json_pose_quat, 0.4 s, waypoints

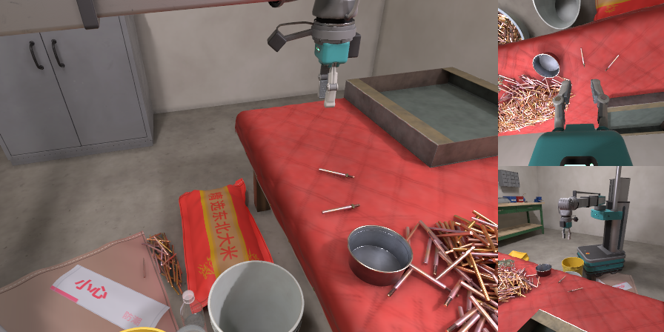R 632 736 281, 0 0 -100, -61 79 0, 30. Camera 816 193 516, -45 69 -56, 85 53 -3
{"arm": {"position": [0.632, 0.736, 0.281], "rotation": [0.001, 0.321, -0.947, 0.001], "gripper": 0.030}}

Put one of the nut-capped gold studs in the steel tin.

{"arm": {"position": [0.632, 0.736, 0.183]}}
